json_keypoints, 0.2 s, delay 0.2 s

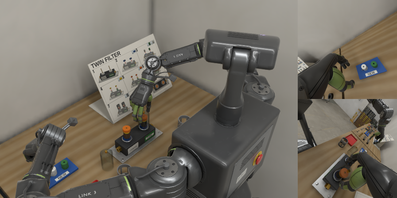R 460 -131 954, -1 1 -100, -22 97 1, 59, tips 15 10 125, 24 84 126, 6 84 125, -10 40 66, -21 39 59. L 527 305 971, 0 0 -100, -99 -17 0, 47, tips 15 -16 124, 24 -78 125, 6 -77 125, -10 -40 66, -22 -39 60. Base. Camera -261 610 1862, 53 -57 -62, -73 -68 1
{"right": {"points": [460.7, -132.1, 1074.1, 468.9, -170.0, 953.8, 451.2, -92.7, 954.4], "thumb": [14.7, 9.9, 124.5], "index": [24.1, 84.2, 125.5], "middle": [6.1, 84.3, 125.5], "ring": [-10.2, 39.8, 66.1], "little": [-21.2, 38.8, 59.3]}, "left": {"points": [527.4, 304.7, 1090.7, 494.4, 298.9, 970.7, 560.4, 310.4, 970.7], "thumb": [14.9, -15.7, 124.3], "index": [23.6, -78.1, 125.2], "middle": [5.8, -77.3, 125.4], "ring": [-9.7, -40.3, 66.1], "little": [-21.5, -39.2, 59.7]}, "base": [0.0, 0.0, 0.000]}

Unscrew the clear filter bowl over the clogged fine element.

{"right": {"points": [460.1, -132.0, 1073.9, 467.3, -162.8, 953.7, 452.5, -99.6, 954.1], "thumb": [14.7, 19.9, 124.5], "index": [24.1, 73.2, 125.5], "middle": [6.1, 73.3, 125.5], "ring": [-10.4, 39.8, 65.2], "little": [-20.6, 39.0, 58.7]}, "left": {"points": [527.4, 304.9, 1090.6, 494.3, 299.0, 970.6, 560.5, 310.6, 970.6], "thumb": [15.1, -15.5, 124.3], "index": [23.6, -78.2, 125.1], "middle": [5.8, -77.5, 125.4], "ring": [-9.7, -40.4, 66.7], "little": [-20.5, -39.3, 59.3]}, "base": [0.0, -0.1, 0.000]}
